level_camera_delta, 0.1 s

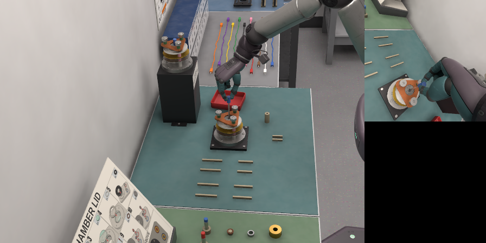R 75 994 1454, -2 100 -1, -94 -2 -35, 0, tips 15 37 124, 16 56 125, 7 45 62, -10 43 55, -22 42 50. Base. Camera 1180, -5 60 80, 100 8 0

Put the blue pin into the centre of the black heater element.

R500504501t501513495i502487495m500500500r500500500l500500500 B500500500
